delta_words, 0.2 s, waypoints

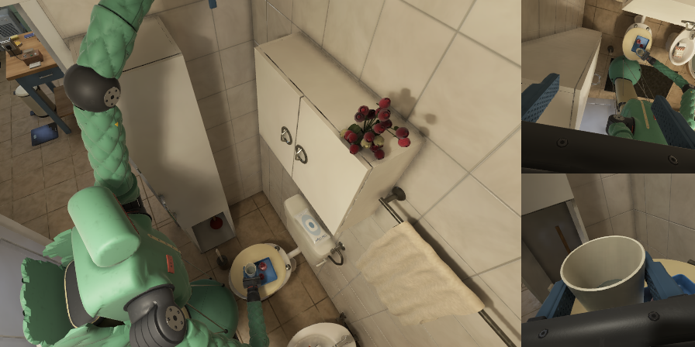R -132 1829 469, -12 18 98, 99 0 13, 69. L -182 383 903, 0 100 0, 47 0 -88, 110. Camera 1990, -3 83 55, 100 4 0

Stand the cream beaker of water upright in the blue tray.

R down 9 away 1 tipaway 0 close 10 L right 0 tipaway 0
